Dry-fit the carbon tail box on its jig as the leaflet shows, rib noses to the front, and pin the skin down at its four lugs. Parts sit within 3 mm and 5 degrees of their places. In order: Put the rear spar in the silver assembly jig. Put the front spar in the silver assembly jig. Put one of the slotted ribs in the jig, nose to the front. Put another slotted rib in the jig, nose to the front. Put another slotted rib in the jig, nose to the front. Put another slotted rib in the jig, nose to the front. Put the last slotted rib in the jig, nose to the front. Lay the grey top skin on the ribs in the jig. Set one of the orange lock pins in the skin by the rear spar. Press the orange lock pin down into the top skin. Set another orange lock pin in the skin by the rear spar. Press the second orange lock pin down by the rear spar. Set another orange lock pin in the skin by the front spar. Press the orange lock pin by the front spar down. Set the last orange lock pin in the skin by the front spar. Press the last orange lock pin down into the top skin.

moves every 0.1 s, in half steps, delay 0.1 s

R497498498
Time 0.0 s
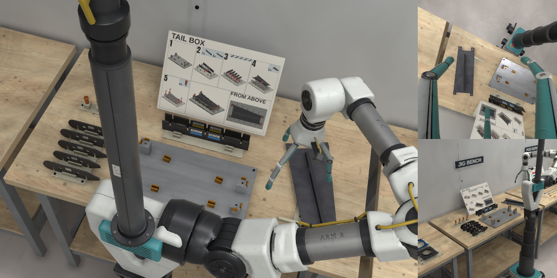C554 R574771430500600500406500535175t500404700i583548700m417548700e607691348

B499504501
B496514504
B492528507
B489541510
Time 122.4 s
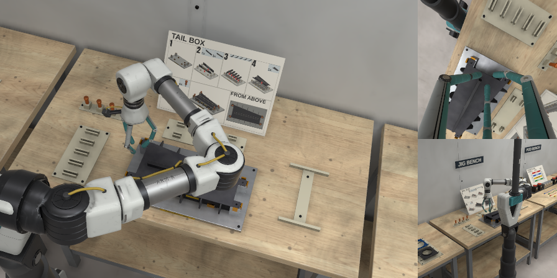C554 R460822483498600494534506594026t500480699i516510699m484509699e520753422

R462504619505520499500
R458506626505522499500
R456506629505524499500m498501500
R456506629506522497500
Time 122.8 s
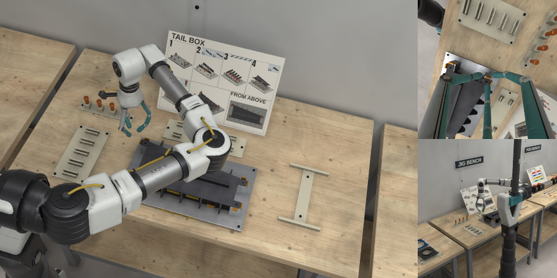C554 R455823500498600496544505590027t500480699i517510699m483510700e510754436

R457506630506524497500
R457510627506526497500
R459518624506526497500
R463540604506520497500
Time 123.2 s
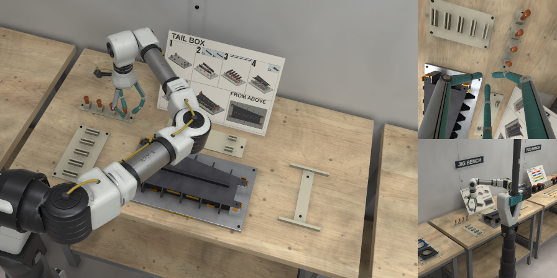C554 R449825521499600498555502583028t500479699i517510699m482511699e496754450

R473558579
R483566546
R491558523
R496540507
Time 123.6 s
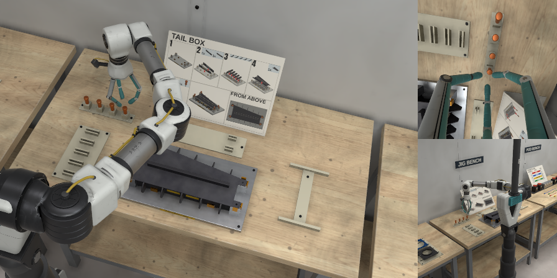C554 R445833534500600499561501579028t500479699i517510699m482511699e487758456

hold
hold
hold
hold
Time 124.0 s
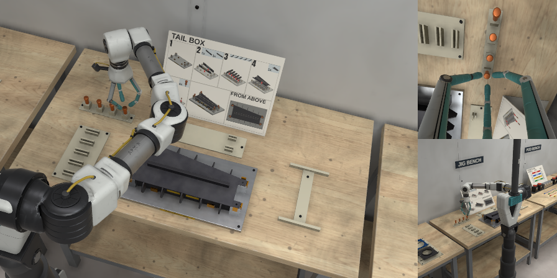C554 R445837535500600500561500579028t500479699i517510699m482511699e487759456

hold
R498514496
R498530496
R498544496
R498546496
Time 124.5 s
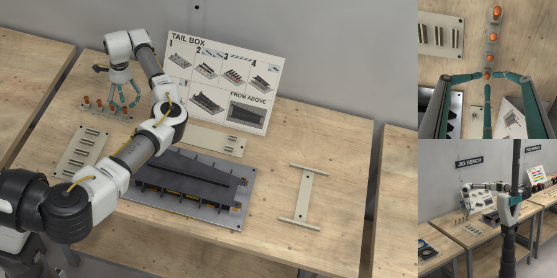C554 R445840534500600500561500579028t500479699i517510699m482511699e486761455

R497532498500500500500
hold
hold
R498500499
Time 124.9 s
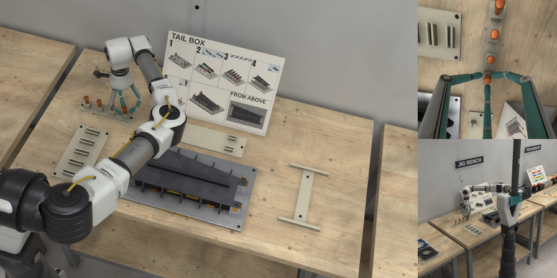C554 R445845534500600500561500579028t500479699i517510699m482511699e486763455

hold
hold
Rt500510500i492495500m508495500
hold
hold
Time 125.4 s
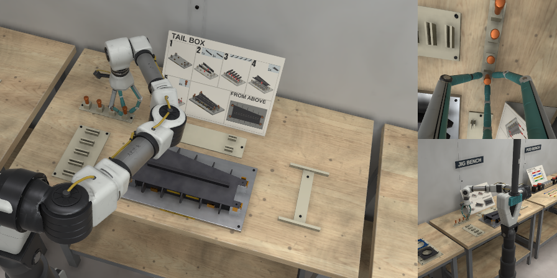C554 R445846534500600500561500579018t500485699i513507700m486508699e486763455

Ri498499500
Rt500502500i497498499m503498500
Rt500503500i495498499m504498500
Rt500504500i494497498m505497499
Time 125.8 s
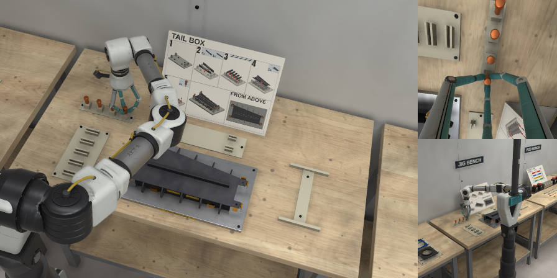C554 R445846534500600500561500579012t500488700i511506700m489506700e486763455

Ri493497498m506497499
Rt500505499i492496498m507496498
Rt500505498i492496497m507496497
hold
hold
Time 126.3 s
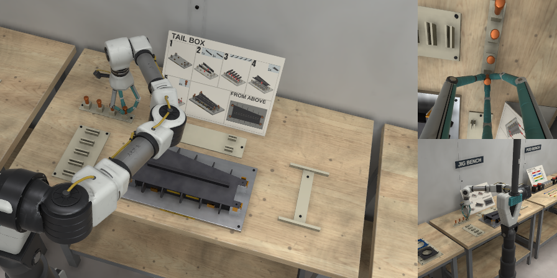C554 R445845534500600500561500579010t500489700i510506700m490506700e486763455

hold
R498486496
R498472496
R497450498
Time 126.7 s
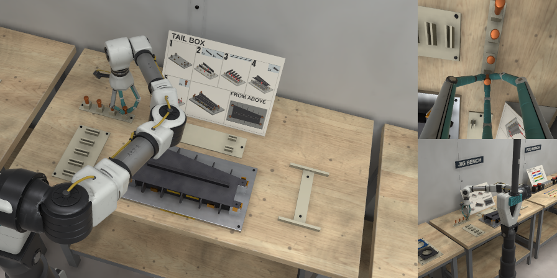C554 R445845534500600500561500579010t500489700i510506700m490506700e486763455

R498432496
R501406494
R506388485
R522390455
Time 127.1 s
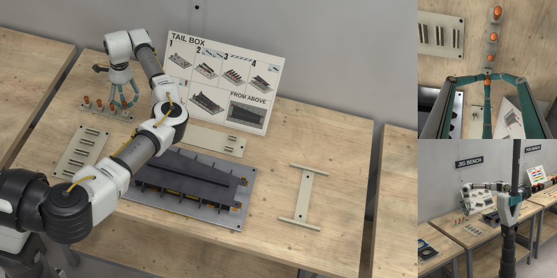C554 R445834534500600500561500579010t500489700i510506700m490506700e488757455

R538408422
R555440393497500501500
R565466376
R570486367
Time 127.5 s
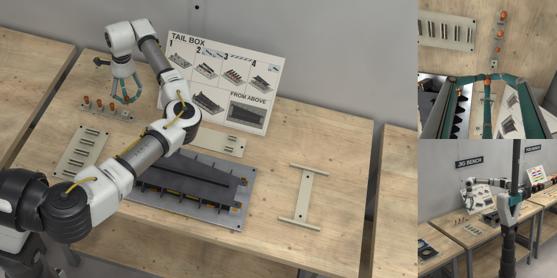C554 R452821522500600501561499579010t500489700i510506700m490506700e502752445

R568498366
R564514373
R555530389
R537544424
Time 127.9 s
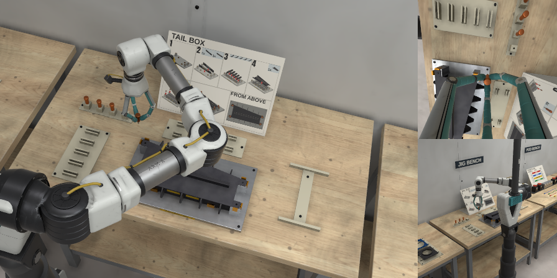C554 R463821502500600500561500579010t500489700i510506700m490506700e516753428

R518552457
R506540482
hold
hold
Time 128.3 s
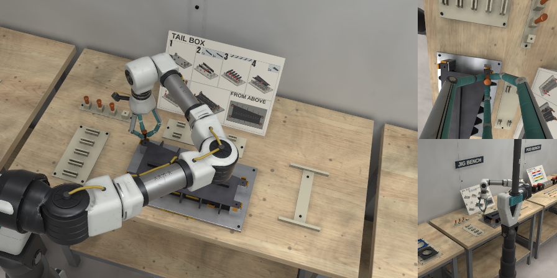C554 R466828495500600499561501579010t500489700i510506700m490506700e518756423

hold
hold
R496502500499500497500
R496506500
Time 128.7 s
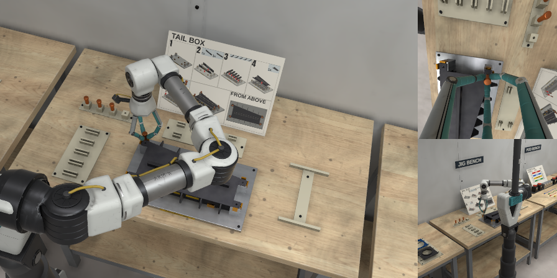C554 R467829494500600499561501579010t500489700i510506700m490506700e518756423

R494510499500500496500
R497512498
R497514498
R498514499
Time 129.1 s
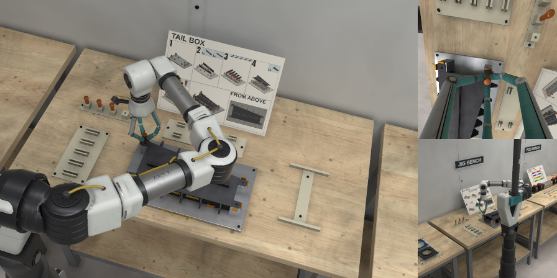C554 R466831494502600499561500579010t500489700i510506700m490506700e518757424

R498516499500500500500
R497514498
R497512498
hold
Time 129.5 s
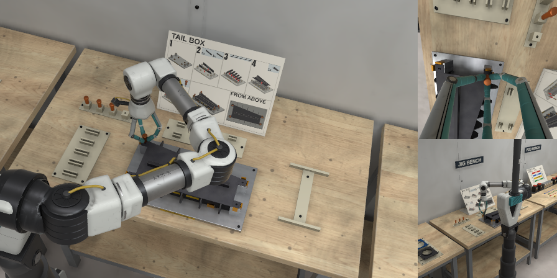C554 R466833494502600499561500579010t500489700i510506700m490506700e518758424

hold
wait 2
Rt500500499i500499500m501500500
Rt500499500i500500501m500500501
Ri501500500m499500500
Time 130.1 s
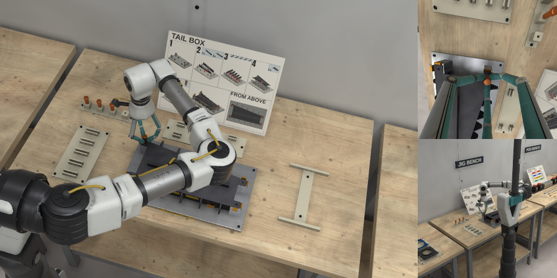C554 R466834495502600499561500579013t500488700i511506700m489506701e518758424

Rt500499500i501501499m499501499
Rt500498500i502501499m498501499
Rt500497500i502502500m498501500
Rt500494500i504503500m496503500
Rt500496500m497502500
